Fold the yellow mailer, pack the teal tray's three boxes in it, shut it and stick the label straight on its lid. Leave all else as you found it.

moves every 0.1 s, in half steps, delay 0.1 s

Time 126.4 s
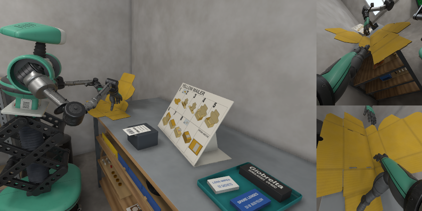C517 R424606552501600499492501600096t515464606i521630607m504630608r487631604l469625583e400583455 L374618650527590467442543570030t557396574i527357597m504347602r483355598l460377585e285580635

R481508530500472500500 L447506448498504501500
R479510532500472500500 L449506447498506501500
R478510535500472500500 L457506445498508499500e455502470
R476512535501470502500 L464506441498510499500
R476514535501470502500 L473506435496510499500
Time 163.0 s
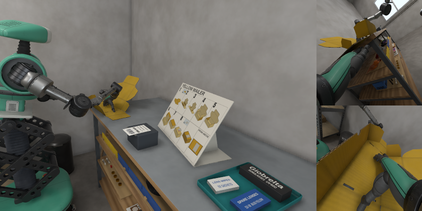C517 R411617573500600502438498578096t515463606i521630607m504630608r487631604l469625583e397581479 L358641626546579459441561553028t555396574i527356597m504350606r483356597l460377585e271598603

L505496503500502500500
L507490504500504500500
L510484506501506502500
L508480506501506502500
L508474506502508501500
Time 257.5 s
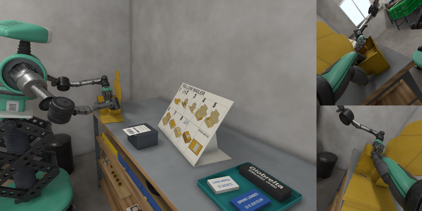C517 R415613544472587540476453585028t549606575i527643596m505653602r482645598l460623585e395572435 L398607597511594468467534588052t515470623i521405627m504401626r488405621l473405607e309578613

R500508500
hold
R498510501
Rl499499500
hold
R500508500
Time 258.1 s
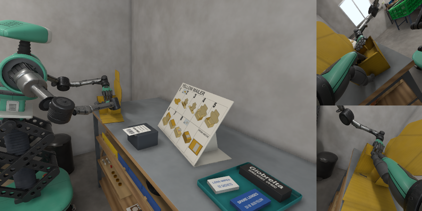C517 R415613544472587540476453585028t549606574i527643596m505653602r482645598l460623585e395572435 L398607597511594468467534588052t515470623i521405627m504401626r488405621l473405607e309578613

R500508500t500500501l500499502
Rl500499502
Rt501499501
Rt502499500l500499501
Rt502498500
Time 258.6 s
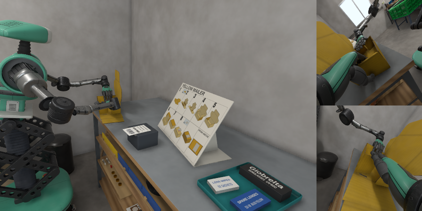C517 R415613544472587540476453585028t550606575i527643596m505653602r482645598l460622586e395572435 L398607597511594468467534588052t515470623i521405627m504401626r488405621l473405607e309578613

Rt502499500
R498510499t501499501
Rl500501500
Rt500500501
Rt499500501
R500510500
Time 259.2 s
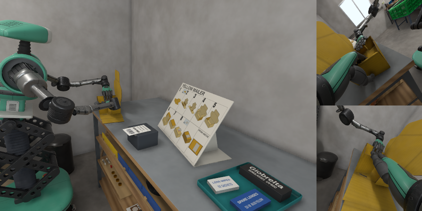C517 R415613544472587540476453585028t550606574i527643596m505653602r482645598l460624584e395572435 L398607597511594468467534588052t515470623i521405627m504401626r488405621l473405607e309578613

Rl500498502
hold
Rl500499501
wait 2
Rt500499502
hold
Rl499499501
hold
Rt500499501l499498501
hold
Rl500499501
R498508501l500499501
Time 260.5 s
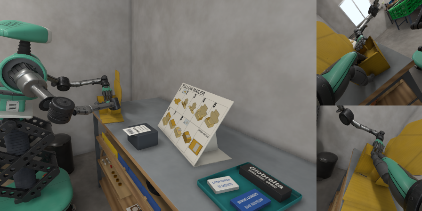C517 R415613544471587540476453585028t549606574i527643596m505653602r482645598l460622585e395572435 L398607597511594468467534588052t515470623i521405627m504401626r488405621l473405607e309578613

hold
Rl500498502
Rt500500501
Rl501499501
hold
Rt500499501
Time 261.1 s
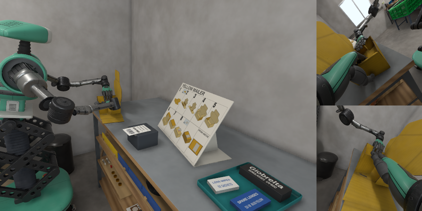C517 R415613544471587540476453585028t549606574i527643596m505653602r482645598l461621586e395572435 L398607597511594468467534588052t515470623i521405627m504401626r488405621l473405607e309578614

Rt501499501l500500501
R500510500
L501500502502500499500
Rl499500500 L499500504507500502500
Rl499501499 L498500509511500503500
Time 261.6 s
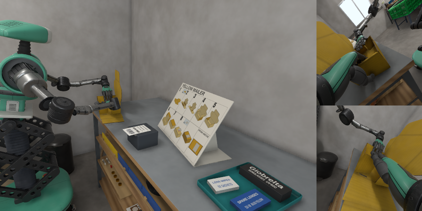C517 R415613544472587540476453585028t550606574i527643596m505653602r482645598l461622586e395572435 L398607597511594469467533588052t515470623i521405627m504401626r488405621l473405607e309578614

L497500511512500505500i500499499e499486511
L497500511512500505500
L497498513514500505500
L497498513514500505500
Rl499499501 L495498512514500505500t500498500i500501500r500501500
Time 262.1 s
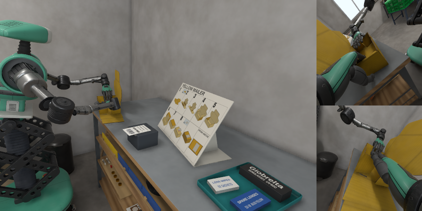C517 R415613544472587540476453585028t550606574i527643596m505653602r482645598l460624584e395572435 L397608599508597478466523591052t515470623i521404627m504401626r488405621l473405607e309575615

Rt501499501 L495498512514500505500t501497499m500501500
L497498513514500505500t501496499i500502500
Rt502498502 L497498513514500507500t501496499i500502500m500502500
L497498511514500505500t500496499i500502500
L495498514511500503500t500496499i500503500m500502500
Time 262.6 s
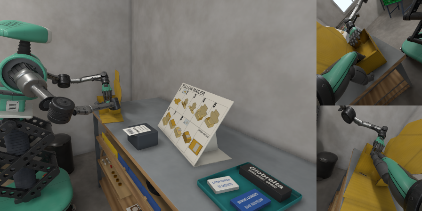C517 R415613544472587540476453585028t549606574i527643596m505653602r482645598l460623585e395572435 L396607602503599490466510593047t516466622i521406627m504402626r488406621l473405607e309573617

R498508501t501499501l500499502 L496500516509500504500t500496498i500503499m500502500r500501500
L498502515507500504500t500495498i500503499m500502500r500502500l499499500
Rt500500501 L497502513507500504500t500495499i500505500m500502500
L498500509t500495499i500508500m500503500r500504501l500501501
Rt499500501l500499501 Lt501495499i500510501m500504500l500501500
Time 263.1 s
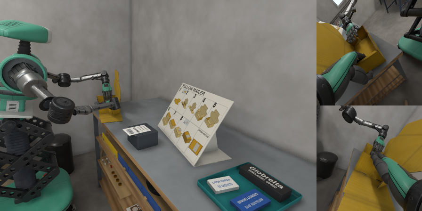C517 R415613544472587540475453585028t551605575i527643596m505653602r482645598l460623585e395572435 L395607605499600499466500594039t516459620i521406627m504405626r488406621l472405607e309571618

Rt501499500 Lt501495498i500510500m500505500
Rt502499500l500499501 Lt501494498i500510500m500505500l500502501
Rt501499500 Lt500494498i500510500m500504500r500502500
Rt499500501 Lt500494498i500510499m500504499r500502500l499501501
Rt498500501l500501498 Lt500495498i500511499m500504499
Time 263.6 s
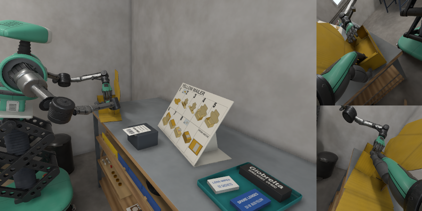C517 R415613544472587540475453585029t552605574i527643596m505653602r482645598l460621588e395572435 L395607605499600500466500594025t517451618i521411626m504410626r488410622l473409609e309571618

Rt497500501 Lt501495498i500511500m500505500r500503500l500502501
Rl500502497 Lt501493497i500512500m500505500
R499510498t498500501l499502496 Lt501492497i500513500m500505500r500503499
Rl499503495 L500500500t501490496i500514499r500503499
Rl499503495 L501502498t501489495i500515499m500506500r500504500
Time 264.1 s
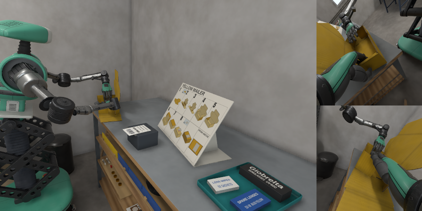C517 R415614544471587539476453585028t549606574i527643596m505653602r482645598l461621588e395572435 L395607605499600500466500594021t517449618i521414626m504413625r488413622l473412610e309571618

Rl499503495 L502502493t502487493i500515498m500506499r500504500
Rl499503494 L504504491t502485492i500516498m500506499
R498508501t500499502 L504504491t502483490m500506499r500504500
Rl500502496 Lt502481489i500515498m500506499
Rl500502496 L502504493
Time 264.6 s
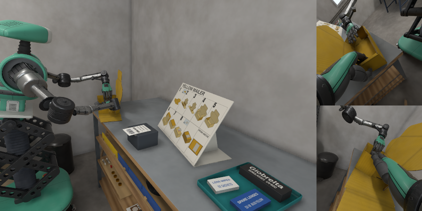C517 R414614544471587540476453585027t548606574i527643596m505653602r482645598l460623586e395572435 L395607605499600500465500594019t517450619i521417625m504416625r488416622l473413610e310571617

R500508500l500502496 Lt502484492i500513499m500504500
Rl500502496 Lt501487494i500510500m500503500
Rt501499503l499502495 Lt501489495i500508500m500501500l499498499
Rl499503494 Lt501491496i500506500
R500510500t501498503l499503493 Lt501494498i500505500m500499500r500501500
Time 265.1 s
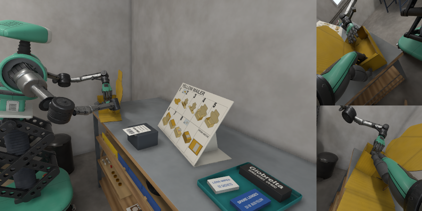C517 R414614544471587540476453585027t549606574i527643596m505653602r482645598l460623585e395572435 L395607605499600500465500594019t517451619i521418626m504416625r488417622l473413610e310571617

Rt503497503l499504493 Li500504500
Rt504496503l499503493 Lt501490495i500505499
Rl500502495 Lt503477486i499513498m500506499r500502500l499497499
Rt505496503l500499499 L503502497t504472481i499517498m500509499r500503500l499498499
R498508499t504497503 Lt504471481i499518498m500509499
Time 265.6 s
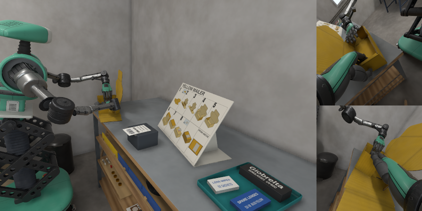C517 R415614544470587540477453585028t550605574i527643596m505653602r482645598l459627576e395572435 L395607604499600500465500594018t517451619i521418625m504417625r488417622l473414610e310571617

Rt503498503l500499502 L501500496r500504500
Rt502498503l500499503 Lt505471481i500518497m500508498
Rt501498502l500499503 Lt505471481i500518497m500508498r500504500
Rt500498502l500499503
Rt500499502l501499503 Lt504472481m501507499r500503500l499498499
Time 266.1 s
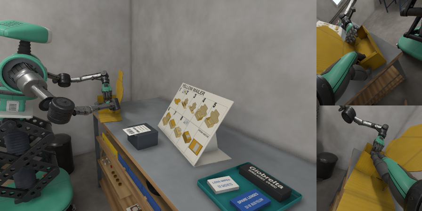C517 R415614544470587540477453585028t550605575i527643596m505653602r482645598l459625580e395572435 L395607605499600500466500594009t517446619i521423625m504422624r488421622l473415610e310571617

R500510500t500499502l501499503 Lt504472480i500515497r500503500l499499500
Rt500499502 Lr500506499
Rt500499502 Lt504472480i500514497r500506499l499500500
Rl500498503 Lt504473481m500505499l500502501
Rl500497503 Li499514497r500505499
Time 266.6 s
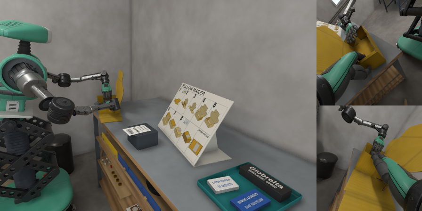C517 R415614544471587540477453585028t548606574i527643596m505653602r482645598l460624583e395572435 L395607605499600500466500594004t517444618i521425625m505424624r488424622l473413610e310571617

Rl500497503
Rt502498502 L505500497t504472479
Rl500499501 L505506497
Rl500499501 L505514497
L506518498
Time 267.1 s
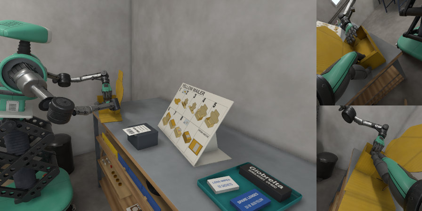C517 R415614544471587540477453585028t548606574i527643596m505653602r482645598l460621587e395572435 L395607605499600500467499594004t517444619i520426625m505425624r488425621l473414610e310571617

L506518498
hold
Rl500501500 Lt503476484i500518496m500507499r500505499l499498499
hold
Rl500502498 L504516499501496502500
Rl501500500
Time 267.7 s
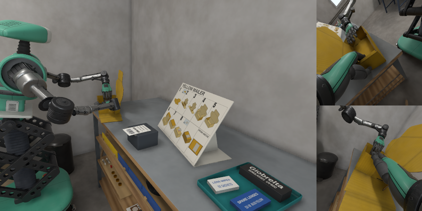C517 R414614544471587540477453585028t547606574i527643596m505653602r482645598l460621587e395572435 L395607605500600500467500594003t518444619i521426625m505425624r488425621l473413610e310571617

Lm500506498
Rl500502498
hold
Rl499501499
Rl500499501 L504518499
Rl500498502
Rl500499501
Rl500501498
hold
Rl499501498
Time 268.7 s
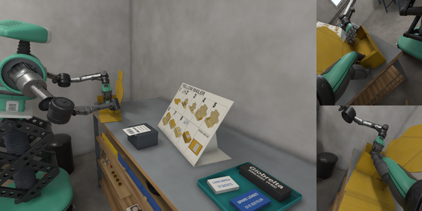C517 R414614544471587540477453585028t547606574i527643596m505653602r482645598l460623585e395572435 L395607605500600500467500594003t518444619i521426625m505425624r488425621l473413610e310571617

L504524501496496501500
L502528501491496498500
Rt503499501 L502530501489496499500
Rl501500501 L501532502489496499500
L501532502487494499500
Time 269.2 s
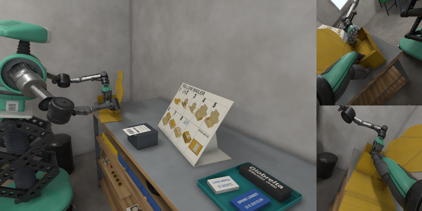C517 R414614544471587540477453585027t548606574i527643596m505653602r482645598l459624584e395572435 L395608604503600495467506594003t518445619i521427625m505426624r488426621l473410609e309572617

Rt503498502l501499501 L501532504488494501500r500503500
Rt504498502 L499532504488494501500t503474483r500502500
Rt504497502 L499534504490494501500r500501500
Rt505497502l500500501 L499532504492492500500r500499500
Rt506496502l500499501 Ll500504502
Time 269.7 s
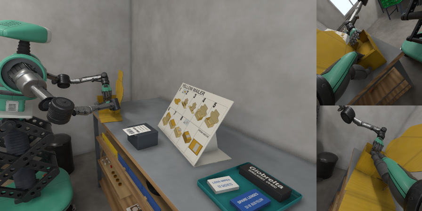C517 R415614544471587540477453585027t549606574i527643596m505653602r482645598l460623585e395572435 L395608604505599488469513594003t518445620i521428625m505427624r488426621l472407608e309573616

Rt505497502l500499501 L499532504r500501500
R499510502 Lr500503499l500503501
Rt502498503 Lr500504499l500507502
L501532502
Rt501499502 Ll500507502
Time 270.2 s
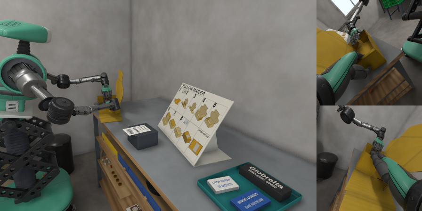C517 R414614544471587540477453585028t550605574i527643596m505653602r482645598l461622586e395572435 L395609604506599487467514593003t517444619i521427625m505426624r488426621l473406607e308574617

Rl499501499
L501534502l499506502
Rt502498502
L501532502
hold
hold
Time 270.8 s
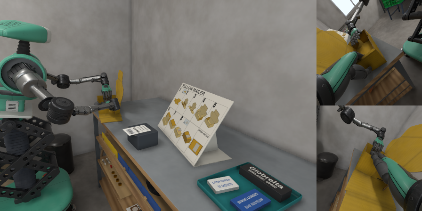C517 R414614544471587540477453585028t549606574i527643596m505653602r482645598l460623585e395572435 L395609604506599487467515593003t517444619i521427625m505426624r488426621l473409608e308574617

Rl501500500 Lt503478486i499514496m500504499
L501528502t502483490i500511498m500502500r500503500l500505501
Lt501486492i500509498m500501500r500502500
L501526502t501489494i500507499
Rt502498503 L501524502t500491496i500506499m499500500r500502500
Lt500492496l499504501
Rl499500500 Lt500493496i500505499
Rt502498502 Lt500493496r500501500
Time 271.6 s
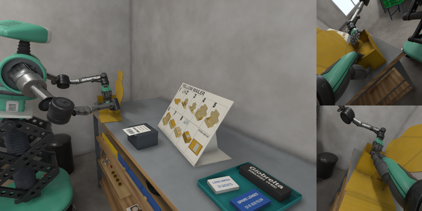C517 R414614544471587540477453585028t550606574i527643596m505653602r482645598l461623585e395572435 L395609604506599486467515593005t517445620i521426625m504425624r488425622l473411608e308574617

Rt503497502 Lt500493497i500504500
L501522504m501499500l500504501
Rt502498502l501500500 L501524504
hold
Rt501499503 Lt500493497
hold
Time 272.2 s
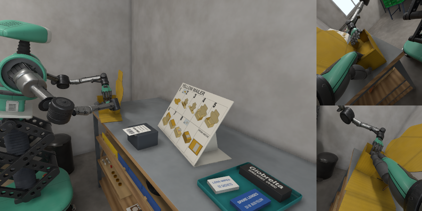C517 R414614544470587540477453585028t550605574i527643596m505653602r482645598l460623585e395572435 L395609604507599486467515593006t517446620i521427625m504424624r488426622l473412608e307574617

Rt500499502 L499524504
Rt500498502
Rt503497502 Li499503499
hold
Rt505497502
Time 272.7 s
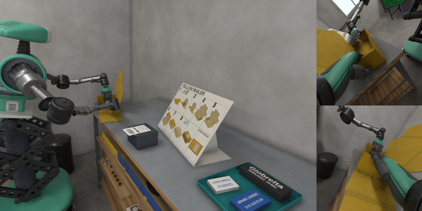C517 R414614544471587540476453585028t549606574i527643596m505653602r482645598l461623585e395572435 L395609604507599486466515593006t516447620i521427625m504424624r488426622l473412608e307575617

Li500503500
Rt503498502
Rt502498502l499500500
R499508502 Lt501487493i500507499m500502500
R501502502t501499502 L499522504t503477485i500514497m500506499l499505501
R501492502t501499502 L499520504t503476484i500514497
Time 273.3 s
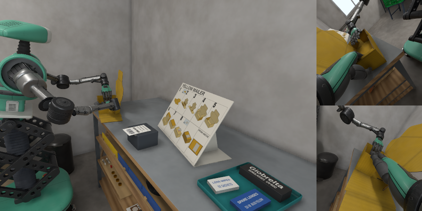C517 R414614544470587540477453585028t550605574i527643596m505653602r482645598l460623585e395572435 L395609604507599486467515593006t516446620i521427625m504424624r488426622l473412608e307575617

R501478502t500499502 L501516504t503473485i499516496m500506499r500505499
R501466496t501499501 Lm500506499l500505501
R503462481499504498500 L501512502r500506499
R503466462501506498500t504500499 L500512500i500517496m500507498
R499476449503506497500t505500498 L502510499
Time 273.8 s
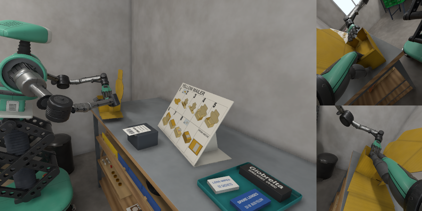C517 R415606541472587540477454586030t551604576i527643596m505653602r482645598l460623585e395569432 L395609605506599486466515593003t516444621i520426625m504426624r487426622l473416609e307575617

R498486443503506497500
R498492443501506498500 L502510499499500504500
R496492443501506498500 L502510499t503474483i500518495
R494494444 L503510497499502502500
R494496444500504500500 L507510494499504502500
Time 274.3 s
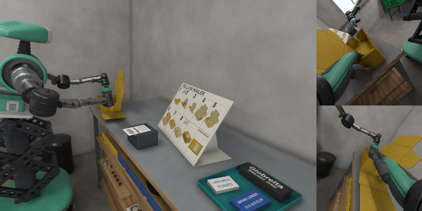C517 R414602526477587543481452586030t556604574i527643596m505653602r482645598l460623585e389558418 L395609604505599485467515593003t517444621i521426625m504426624r487426622l473417609e308574616

R494496444500504500500 L509510494499506502500
R492496446501504498500 L510510491501506502500
R494498454 L508510492501506502500r500502500l500502500
R494500462500502500500e486458487 L507510494499506502500
R495500466500502500500e482476486 L505510495498506501500
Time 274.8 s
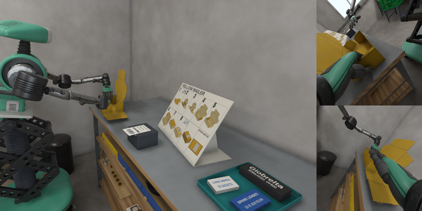C517 R412601513480587545483452586030t556604574i527643596m505653602r482645598l460623585e383540410 L397609603504599485471515595003t517444621i521425625m504427624r487428621l473419609e312573615

R497498464499502498500e475484482 L506510492498506501500r501500500l500501500
R496500460499502498500 L508510490500506500500
R492500454502504499500 L508510490501506502500
R491500449504504499500 L510510489501508502500t501474483m500506499r500502500l500502500
R492500444505506497500 L510510489498508501500
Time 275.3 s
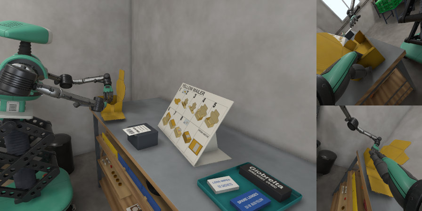C517 R410601502483587547485451586030t556604574i527643596m505653602r482645598l460623585e376535406 L398609602503599485476515596003t518444621i521425625m504427624r488427622l473420609e314573614

R489506441508508498500 L510510489498508501500
R489510441512508499500 L510510489500508500500i499519496r500501500l500502500
R487514441516508498500 L512510489500510500500
R487516443516508498500 L510510489501508502500
R488516454512508499500 L508510490501508502500e519488485
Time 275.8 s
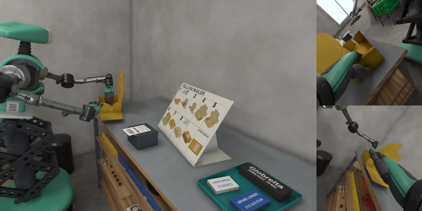C517 R408602489488583555488444582030t556604574i527643596m505653602r482645598l460623585e361539398 L400609600503599484483516597003t517444621i520425625m504426624r488428622l473423609e319571612

R490514463510506497500e458524490 L506510492500506500500i500520495r500499500l500502500
R493510473508504498500 L507510494500504500500
R497508480e479516497 L505510495t501475483r500501500
R499504490501502502500 L505510497500502500500r500503499l500502500
R501502498
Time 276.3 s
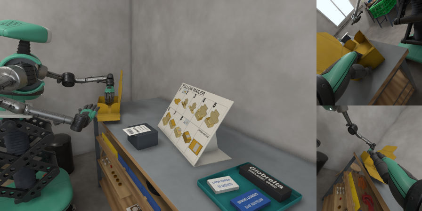C517 R406604480493577563491437577030t556604574i527643596m505653602r482645598l460623585e351545396 L401609598502599485487516598003t517444621i520425625m504426624r488427622l473425609e322568609

R501498502500500500500
R500500500
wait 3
Lt500475483
R502500499
R504500499
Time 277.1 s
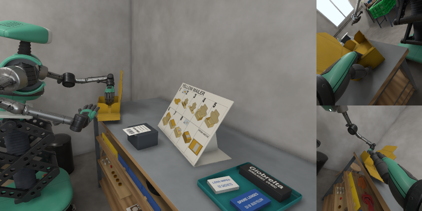C517 R406604479493577563492437577030t556604574i527643596m505653602r482645598l460623585e350545396 L402609598502599484488516598003t517443621i520425625m504426624r488428622l473426609e323569609

hold
hold
hold
L499508496
L495508495
L492508492
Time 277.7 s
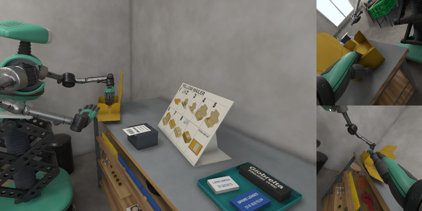C517 R406604479493577563492437577030t556604574i527643596m505653602r482645598l460623585e350545396 L402609598502599484488516598003t517444621i520425625m504426624r488428621l473426609e322569610

L487508491
L485508491
L485506491
L488508493t500474482
L492508494
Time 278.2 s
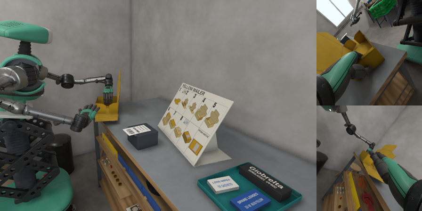C517 R406604479493577563492437577030t556604574i527643596m505653602r482645598l460623585e350545396 L399609596502599485488516598003t516444621i520425625m504426624r488427622l473426609e319572611

hold
hold
hold
L500500500
hold
hold
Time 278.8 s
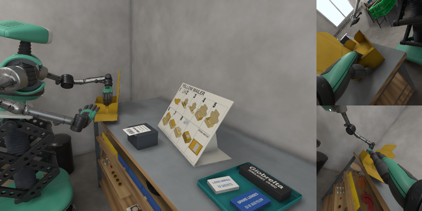C517 R406605479493577563492437577030t556604574i527643596m505653602r482645598l460623585e350545396 L398609596501599484488516598003t516444620i520425625m504426624r488427622l473426609e318572611

hold
Lt500484490i501512498m501504499r500502500l499500500
Lt500497499i500502500m500501500r500501500l499500500
Lt500501500i500499500m500499500r500499500l500499500
Lt500501500i500498500m500498500r500498500l501498500
Lt500501500i500498500m500498500r500497500l501497500
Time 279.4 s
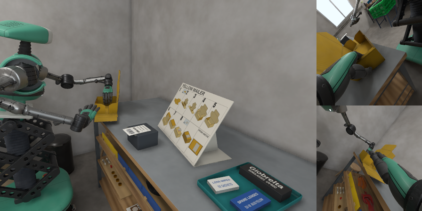C517 R406604479493577563492437577030t556604574i527643596m505653602r482645598l460623585e350545396 L398609596501599485488516598006t517445621i520424625m504425625r487427622l472426609e318572611

Lt499502500i500498500m500497500r500497500l500497500
Lt499515501i500493500m500493500r500493500l500493500
Lt499531502i500485500m500487501r500488500l499486499
Lt499545501i501478500m500484501r500484500l500482497
Lt499537501i501481499m500482500r500483500l500485496
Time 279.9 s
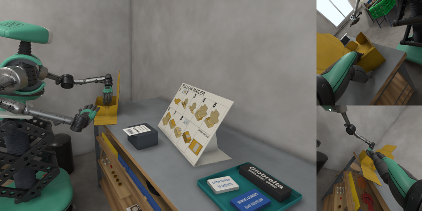C517 R406605479493577563492437577030t556604574i527643596m505653602r482645598l460623585e350545396 L398610596501599484488516598039t516467623i520411625m504414625r487416622l472413609e318572611

Lt499527501i501490500m500483500r500486499l500488495
Lt500518501i500495499m500488500r500488500l500491495
Lt500517499m500494500r500492500
Lr500494500
hold
